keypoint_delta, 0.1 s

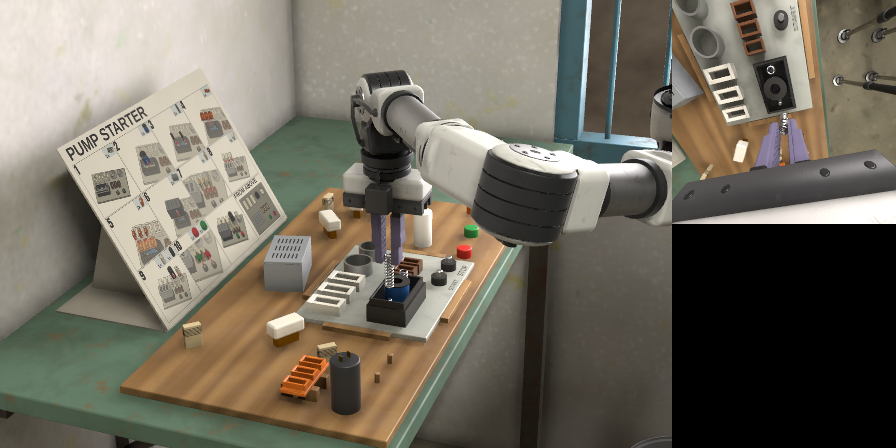R 55 661 1370, 1 100 0, 93 -1 -37, 12. Camera 791, -1 41 91, 100 3 0

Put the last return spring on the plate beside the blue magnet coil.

R502516513505500498494500503
